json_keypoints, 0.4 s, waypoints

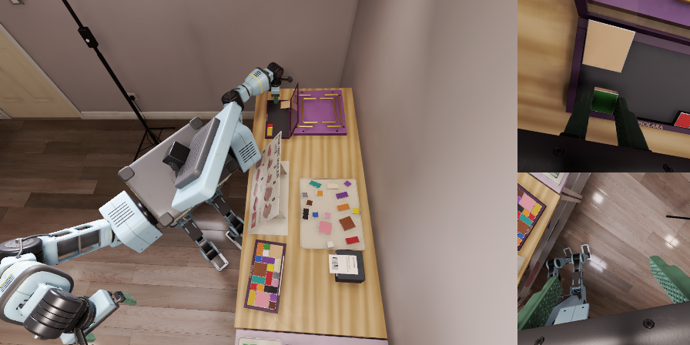R 358 -398 530, 0 0 -100, 0 -100 0, 110. L -202 750 70, 1 -1 -100, 68 -73 2, 28. Base. Camera 690 -109 1310, -41 30 -86, 69 72 -7
{"right": {"points": [358.2, -397.9, 649.9, 358.2, -332.9, 529.9, 358.2, -462.9, 529.9]}, "left": {"points": [-203.7, 751.1, 190.3, -185.8, 732.1, 70.7, -218.9, 767.5, 69.9]}, "base": [0.0, 0.0, 0.000]}

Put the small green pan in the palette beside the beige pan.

{"right": {"points": [358.2, -398.1, 650.0, 358.2, -333.1, 529.9, 358.2, -463.1, 530.0]}, "left": {"points": [-211.3, 771.4, 156.3, -195.9, 755.2, 36.5, -225.5, 787.1, 36.2]}}
